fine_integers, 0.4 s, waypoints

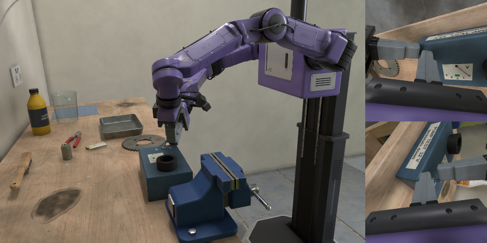R 625 228 84, 41 72 -56, 28 49 83, 0. L 639 262 105, -7 -30 -95, 43 85 -30, 0. Camera 810 1084 418, -23 -93 -30, -97 26 -4
62512,22849,8428,6604,24945,13200,0,63875,26179,10528,-7094,-30199,4941,0

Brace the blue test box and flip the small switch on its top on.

62630,22910,7468,6692,25093,12992,12,65774,26271,10328,-7092,-30205,4951,0
